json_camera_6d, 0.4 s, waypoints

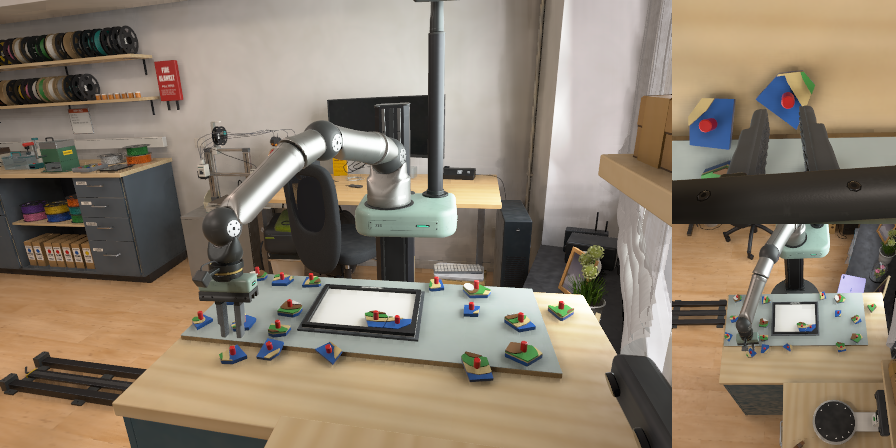R -217 224 905, 4 98 20, -98 0 20, 24. Base. Camera 544, -6 -95 -31
{"arm": {"position": [-0.217, 0.224, 0.905], "rotation": [-0.197, 0.207, -0.958, -0.979, 0.001, 0.202], "gripper": 0.024}, "base": [0.000, 0.000, 0.000]}

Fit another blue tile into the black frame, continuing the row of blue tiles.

{"arm": {"position": [-0.220, 0.226, 0.904], "rotation": [-0.182, 0.205, -0.962, -0.982, 0.001, 0.186], "gripper": 0.024}, "base": [0.000, 0.000, 0.000]}
